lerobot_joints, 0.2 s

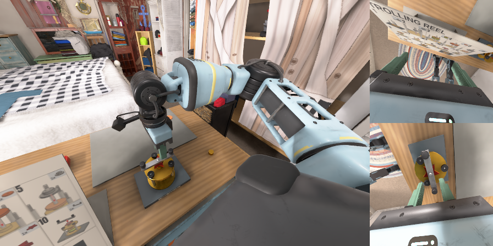R joints 129 39 -91 115 -79 92 -8, 437 -147 171, 0 0 -100, 100 -10 0, 39. L joints 5 138 41 104 134 -87 40, 436 283 338, 0 0 -100, 0 -100 0, 110. Torso joints 399. Base. Head -38 39. Camera 184 -52 495, 61 -48 -63, -62 -79 0
{"right_j1.pos": 128.7, "right_j2.pos": 39.3, "right_j3.pos": -91.1, "right_j4.pos": 115.4, "right_j5.pos": -79.2, "right_j6.pos": 91.6, "right_j7.pos": -8.0, "right_grip.pos": 35, "left_j1.pos": 4.9, "left_j2.pos": 137.6, "left_j3.pos": 40.9, "left_j4.pos": 104.3, "left_j5.pos": 133.8, "left_j6.pos": -87.0, "left_j7.pos": 39.6, "left_grip.pos": 100, "t1.pos": 399.2, "forward.pos": 0.0, "left.pos": 0.0, "turn_left.pos": 0.0, "pan.pos": -38.0, "tilt.pos": 39.0}

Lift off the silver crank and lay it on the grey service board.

{"right_j1.pos": 128.5, "right_j2.pos": 37.4, "right_j3.pos": -90.8, "right_j4.pos": 114.7, "right_j5.pos": -79.7, "right_j6.pos": 91.1, "right_j7.pos": -7.3, "right_grip.pos": 31, "left_j1.pos": 4.9, "left_j2.pos": 137.6, "left_j3.pos": 40.9, "left_j4.pos": 104.3, "left_j5.pos": 133.9, "left_j6.pos": -86.9, "left_j7.pos": 39.6, "left_grip.pos": 100, "t1.pos": 399.2, "forward.pos": -0.2, "left.pos": -0.2, "turn_left.pos": 0.0, "pan.pos": -38.0, "tilt.pos": 39.0}
